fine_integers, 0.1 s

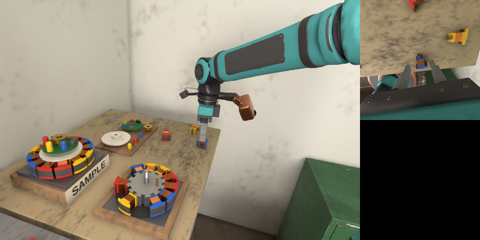R 495 -239 57, 0 0 -100, 39 -92 0, 48. Base. Camera 215 364 408, 49 -77 -42, -83 -56 6
49485,-23897,5750,30783,6250,-9,4845,0,0,0

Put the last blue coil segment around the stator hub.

49570,-23947,5429,30779,6255,-9,4846,10,-15,0
